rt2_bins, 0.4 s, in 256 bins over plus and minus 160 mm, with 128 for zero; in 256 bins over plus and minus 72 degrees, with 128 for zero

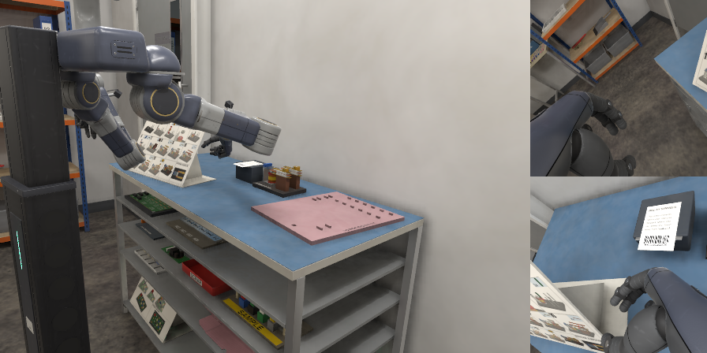R 550 148 161, -28 86 -43, 86 3 -50, 36, tips 15 21 125, 24 72 126, 6 72 125, -10 40 66, -21 40 60. L 263 537 192, 0 0 -100, -18 -98 0, 35, tips 16 -22 124, 24 -72 125, 7 -72 126, -10 -40 66, -22 -39 59. Base. Camera -415 -967 428, 74 62 -25, 65 -76 4

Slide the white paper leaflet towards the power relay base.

0 120 165 110 128 128 128 170 128 129 128 128 128 128 128 128 128 128 128 127 128 128 128 128 128 128 128 128 128 161 128 128 128 128 128 128 128 128 128 128 128 128 128 128 128 128 128 128
